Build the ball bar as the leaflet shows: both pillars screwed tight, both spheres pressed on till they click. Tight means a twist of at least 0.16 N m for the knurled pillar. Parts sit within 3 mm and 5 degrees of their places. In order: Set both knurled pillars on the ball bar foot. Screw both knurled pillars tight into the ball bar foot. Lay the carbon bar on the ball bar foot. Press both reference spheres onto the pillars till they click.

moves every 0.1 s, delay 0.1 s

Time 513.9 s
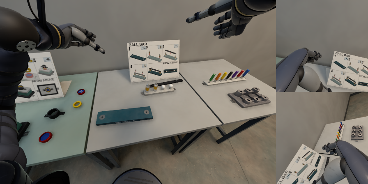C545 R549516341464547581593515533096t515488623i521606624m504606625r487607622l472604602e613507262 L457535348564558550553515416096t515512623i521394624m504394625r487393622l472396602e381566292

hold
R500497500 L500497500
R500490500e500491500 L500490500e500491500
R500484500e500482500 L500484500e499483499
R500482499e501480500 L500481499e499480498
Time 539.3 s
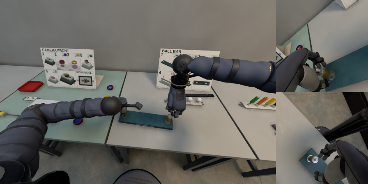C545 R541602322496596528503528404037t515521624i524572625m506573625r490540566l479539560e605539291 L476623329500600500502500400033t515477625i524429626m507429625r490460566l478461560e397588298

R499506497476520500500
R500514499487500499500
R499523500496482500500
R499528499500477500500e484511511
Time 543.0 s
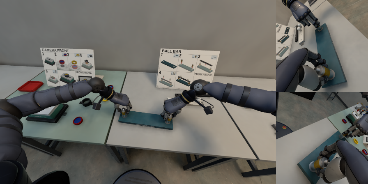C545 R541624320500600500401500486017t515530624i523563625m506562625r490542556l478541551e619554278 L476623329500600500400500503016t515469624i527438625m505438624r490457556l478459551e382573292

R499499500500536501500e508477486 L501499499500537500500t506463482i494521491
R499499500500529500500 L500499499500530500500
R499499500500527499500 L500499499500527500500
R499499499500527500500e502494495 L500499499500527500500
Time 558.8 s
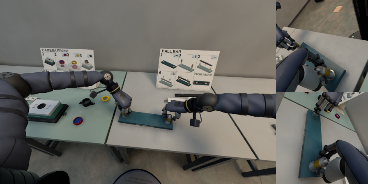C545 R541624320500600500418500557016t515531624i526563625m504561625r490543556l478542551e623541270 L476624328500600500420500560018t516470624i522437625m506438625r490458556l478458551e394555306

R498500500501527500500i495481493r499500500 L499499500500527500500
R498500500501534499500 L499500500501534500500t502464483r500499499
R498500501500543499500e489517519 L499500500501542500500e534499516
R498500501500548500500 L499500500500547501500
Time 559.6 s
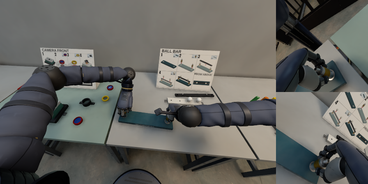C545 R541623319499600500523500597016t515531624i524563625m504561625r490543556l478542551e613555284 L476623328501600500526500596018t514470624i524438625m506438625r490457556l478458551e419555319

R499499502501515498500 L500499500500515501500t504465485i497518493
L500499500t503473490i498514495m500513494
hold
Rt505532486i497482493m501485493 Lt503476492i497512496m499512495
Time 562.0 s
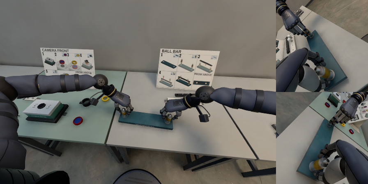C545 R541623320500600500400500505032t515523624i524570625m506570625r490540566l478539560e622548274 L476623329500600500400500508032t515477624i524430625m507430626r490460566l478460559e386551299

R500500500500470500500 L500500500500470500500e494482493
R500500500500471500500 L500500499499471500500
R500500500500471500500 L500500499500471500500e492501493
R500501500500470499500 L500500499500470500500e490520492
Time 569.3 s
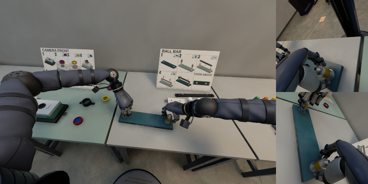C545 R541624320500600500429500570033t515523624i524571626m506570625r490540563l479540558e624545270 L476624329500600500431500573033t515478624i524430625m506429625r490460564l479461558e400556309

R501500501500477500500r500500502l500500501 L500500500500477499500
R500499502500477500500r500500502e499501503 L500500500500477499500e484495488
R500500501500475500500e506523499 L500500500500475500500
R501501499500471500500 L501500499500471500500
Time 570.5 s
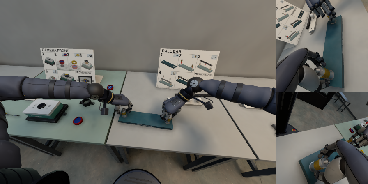C545 R541624320499600500416500446032t515523624i524571626m506570625r490540566l478539559e614554284 L476624328499600499414499450032t516477624i524430625m506429625r490460566l478461559e382552294

R499501500500465500500 L499500501501465500500e501533499
R500501501500458499500 L500500501501458500500e510532507
R500500501500451499500 L501500501500450500500
R500500500500447499500e465498525 L501500501500446500500
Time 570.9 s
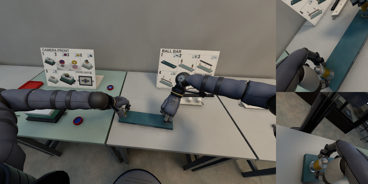C545 R541624320499600500455500411032t515523624i524571626m506570625r490540566l478539559e606555292 L476624328500600499451500413032t516477624i524430625m506429625r490460566l478461559e383562295

R500500500500450499500 L501500501501449500500
R500500501500469499500e481496512 L501499500501468501500
R500500500500489499500
L500500499
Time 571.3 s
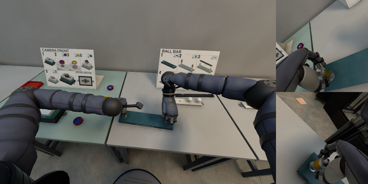C545 R541624320500600499512499401032t515523624i524571626m506570625r490540566l478539559e593554299 L476624329501600501508500400032t516477624i524430625m506429625r490460566l478461559e397570306

hold
hold
hold
Rt500505500i500493500m500495500 Lt499496500i500505500m500504500
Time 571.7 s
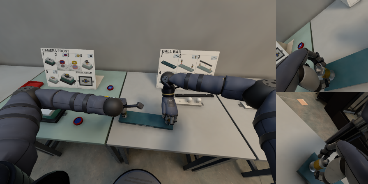C545 R541624320500600499512499401032t515523624i524571626m506570625r490540566l478539559e593554300 L476624329500600500508500400032t516477624i524430625m506429625r490460566l478461559e397570306

hold
Rt500505500i500493499m500495500 Lt500496500i500505500m500504500
Rt500505500i500493499m500495500 Lt500496500i500505500m500504500
Rt499500500i500498500m500495500 Lt500501500i500505500m500504500
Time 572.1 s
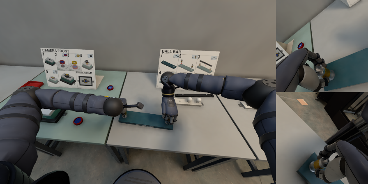C545 R541624320500600500511500401022t515528625i524564626m506565625r490540566l478539559e593554300 L476624329500600500508500400024t515473624i524435625m506433625r490460566l478461559e397570306

Rt500501500m501500500 Li499500500m500504501
Rt501515495i498492497m500495497r500500499l501500499 Li500499500m500504501
Rt503529489i497485494m499488494r500500497l501500497 Lt500499500i500502500m501500500
Lt501485497i499509498m500505497r500500499l501500499
Ri497485495m499487495r500500497 Lt502476493i498514496m500510495r500500497l501500497
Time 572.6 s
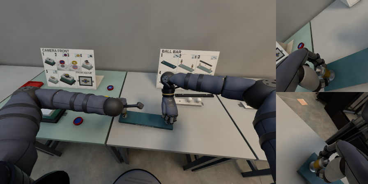C545 R541624320500600500511500401018t515530624i524563625m506564625r490540565l479539558e593554299 L476624329500600500508500400023t515475624i524436626m506437626r490460566l478461559e397570306

R500500500500511500500r500500497l501500498 L500500499500511500500t503474491i498514495m499512495
R500500500501531500500i498484495l501501498e520502489 L500500500500531500500t503473490i498515494m499512494r500500497l501500497
R500500499501545501500r500500497l500500498 L500500500500545500500t503472489i497515494m499512494r500500497l501499498
R500500499500550501500t503527489i497483494l500500498e534500478 L500500499500550500500t503470488i497516494m500513494l501499498
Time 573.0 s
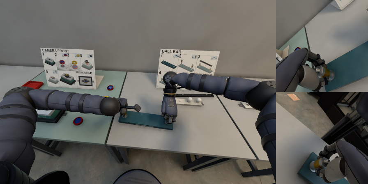C545 R541624320500600500481501402017t515531624i525563626m505563625r490540561l479540555e600555295 L477624329500600500478500403018t515471624i525439625m505438625r490460562l479461556e388566299

R500500500500548501500t504532487i496482493m500486494r500501497l500500498 L500500500500548500500t503467486i496518493m500515493r500500497l500500498e473480478
R500500500500543501500t505535484i496481492m500485493l500501498 L499500499499544499500t504464484i496520492m500517492l500500498e487471489
R500499500500540501500t504529489i497484494m501488495r500501498l500501498 L500500499499541499500r500499497l500500498
R500499500500537500500t504527490i497485495m501490496r500501498 L499500500500537499500t504465484l500499498
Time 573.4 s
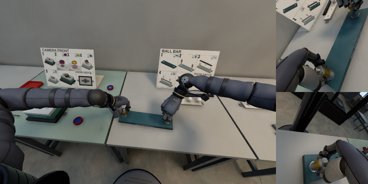C545 R541624320500600500422500437017t514530624i524563625m505562625r490541558l479540552e613554285 L476624328499600500420499440018t515470624i524438625m506438625r490460559l479460553e381556294

R499499500500533500500m501489495l500501499 L499500500500533499500
R500500500500531500500r499501499e511499488 L499500500500532500500r500499498l500499499e509484509
R500500500500532500500r499502499e515489481 L499500501500533500500e507486508
R500500499501535501500 L500500501500534500500
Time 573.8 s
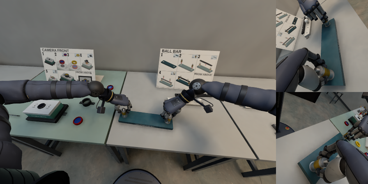C545 R541624320500600500403500477017t514530624i525563626m506562625r490542556l478541551e619553279 L476624328500600500402500480018t515470624i524438626m506437625r490459557l479459552e383553295

R500500500501535500500e511482483 L500500500500535500500r499498499l500499499
R499500500500531500500t505527490e504476491 L500500500500532500500
R499500500500527500500t506530488i497483494m499487494 L500500500500528500500
R499500500500525500500t506534485i496482493m499485493 L500500500500526500500
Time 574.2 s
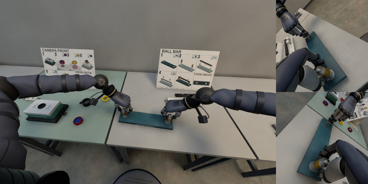C545 R541624320500600501404500527017t514530624i525562626m506562625r490543556l478542551e623545272 L476624328500600500404500530018t515470624i524438626m506438625r490457556l478458551e388555301

R499500500500525500500t507537482i496480492m499484492e502495496 L500499500500525500500e518502514
R499500500500526500500 L500499500500526500500
R499500500500527500500 L500500500500527501500
R499500500500527500500 L500500500500527501500
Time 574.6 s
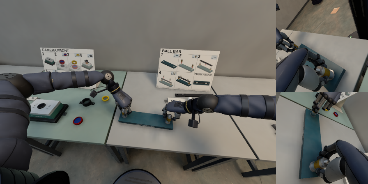C545 R541624320500600501421500561017t514530624i525562625m505562625r490543556l478542551e624542270 L476624328501600500423501564018t515470624i524438626m506438625r490457556l478458550e395556307

R499500500500531500500 L500500500500530500500
R499500501500539500500 L500500500500538500500
R499500501500546500500e485517525 L500500500501545500500e536496518
R499500501500549499500 L500500500501549501500
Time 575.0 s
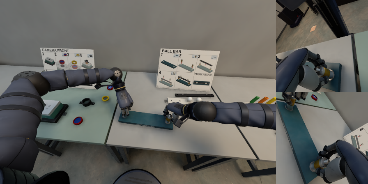C545 R541624320500600500458500591016t513530624i525562625m505562625r490543556l478542551e624551271 L476624328501600500462501592018t515470624i524438626m506438625r490457556l478458550e406558313

R499499501500550499500e467513541 L500499500500550501500e537495513
R499499501500551499500 L500499500500550501500
R499499501500545499500t508537483i495479491e464513534 L500499500501544500500e525493507
R499499501500526499500 L500499500501525500500
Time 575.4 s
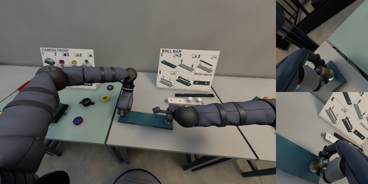C545 R541624320499600501531500595016t514530624i525562625m505562625r490543556l478542551e612557286 L476624328501600499535500594018t515470624i524438626m506438625r490457556l478458550e421556319

L500499500501508501500
hold
hold
hold
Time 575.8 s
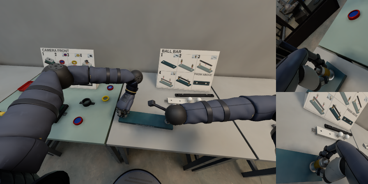C545 R541624320500600501552499586017t514530624i524562626m505562625r490543556l478542551e606559291 L476624329500600500555500584018t515470624i524438626m506438625r490457556l478458550e424555320

hold
hold
L499498500
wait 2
Rt506525491i497486495m501489496 L499498500500499500500t502476491i498514495m500511495
R500499501500498500500t501506499i499497499m500497499 L499499500500498500500t500494499i499503499m500503499
R500499501500496499500t500499500i500501500m500501500 L499499500500497500500t500501500i500499500m500499500
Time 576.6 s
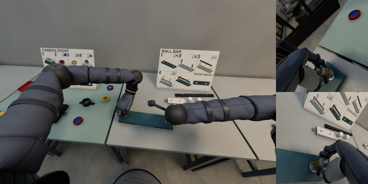C545 R541624320500600501551499586017t514530624i524563626m505562625r490543556l478542551e606559291 L476624328500600500554500584018t515471624i524438626m506437625r490457556l478458550e424555320

R500499501500492499500t500498500i500502500m499502500 L500499500500492500500t500502500i499497500m500498500
R499500501499475500500t500498500i500503500m500504500 L500499500500474500500t501503500i500497500m500497500
R500500500499456500500t500496500i500505500m500505500r500499501l500500501e534487467 L499500500500456500500t501504500i500494500m500495500r500501501l500500501e474503493
R501500499500447500500t501495500i500506500m501507500r500498504l500499504 L500500500500447500500t500505500i500494500m500493500r500502504l500502503
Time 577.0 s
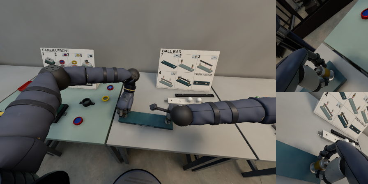C545 R540624320500600500525500597024t514526625i524566626m504565625r490543556l478542551e611557287 L476624328500600500528500596025t515474624i524435626m506434625r490457556l478458550e422556319

R501500499501446500500m501504500l500499503e531485459 L500500499500446500500t500503500m500496500l501503504e461503485
R501500499500450500500t501499500i500502500m501502500r500499507l501498505 L500500499500451499500t500501500i500499500r500501506l500501504
R500500500500455500500m501500500r500499505l500500503e511476481 L499500500500456499500l501500503e465499482
R500500500500461501500r500500504l500500503 L499500500500461499500l500500502
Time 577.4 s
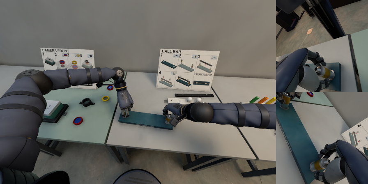C545 R541624320501600500451500587033t514522624i524571626m505570625r490541562l478540556e623550272 L476624329500600500454500589033t515477624i524430626m506429625r490459561l478460555e406557313

R501499501500469501500r500500502l500500502 L500500500500469499500r500500502l501500502
R501499501500475501500r500500502e492476505 L500500500500475499500r500500502
R501500501500477500500 L500500500500477500500r500500502l500500502
R501500501500477500500l501500501e497501504 L500500500500477500500r500500502l500500502e484494488
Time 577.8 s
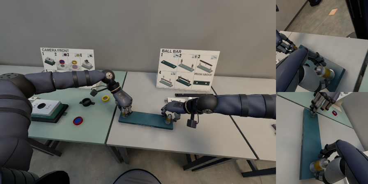C545 R541624320500600500415500553033t515523624i524571626m506570625r490540565l478540558e622537272 L476623329500600500417500555033t515477624i524430626m506429625r490459564l478460558e393556305

R500500500500474500500e506525499 L500500499500474500500
R501500499500470500500 L500500499500471500500r500501501
R501500499500468500500l500499501 L500500500501469500500e483489485
R499500500500468500500 L499500500501468500500l501501501
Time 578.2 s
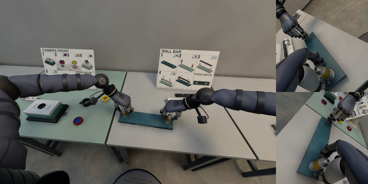C545 R541624320500600500401500512033t515523624i524571626m506570625r490540566l479539559e622548274 L476624329499600500401499515033t515477624i524430626m506429625r490460566l478460559e386553299

R498500500500469501500 L499500500500469500500e492485491
R499500500500470501500 L500500500500470500500
R501500500500470500500 L501499499500471500500e493495493
R501500500500469499500 L501500498500470499500e493510493
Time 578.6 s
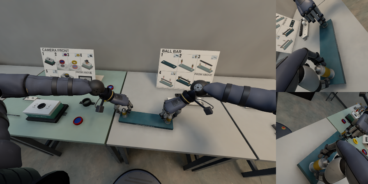C545 R541624320499600500404499472033t515523624i524571626m506570625r490540566l478539560e619552278 L476624329499600500403499475033t515477624i524430626m506429625r490460566l479461560e384547296

R499500500500468499500 L500501499500468500500e492524494
R499500500500467500500e488502514 L499500501500467500500e496530496
R500500500500465500500 L499500502500464500500e500534499
R500500501500458499500 L501499501500456500500e511534508
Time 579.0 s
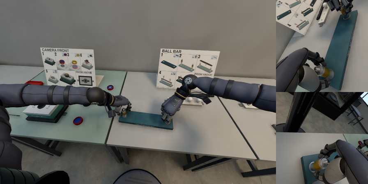C545 R541623320499600500434499425033t515523624i524571626m506570625r490540566l478539560e609554289 L476624328500600499431499428033t515477624i524430626m506429625r490460566l479461560e382559294

R500500501500451499500 L501500501501449500500
R500501501500447499500e464498525 L500500501501446500500
R500501500500451499500 L501500500500451500500
R500500500500470499500 L501500500500471501500
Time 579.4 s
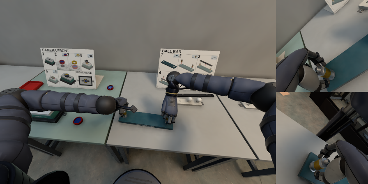C545 R541624320499600500495500400033t515523624i524571626m506570625r490540566l478539560e598555297 L476624329501600500491500400033t515477624i524430626m506429625r490460566l479461560e390568301

L501500499500490502500
hold
L500500499
hold
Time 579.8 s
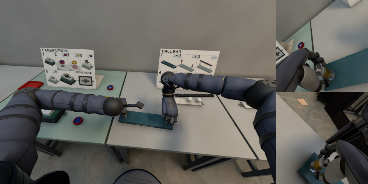C545 R541624320500600500512500401033t515523624i524571626m506570625r490540566l478539560e593554300 L476624329500600500509500400033t515477624i524430626m506429625r490460566l479461560e397571306

hold
L500501500
L500501500
L500501500
hold
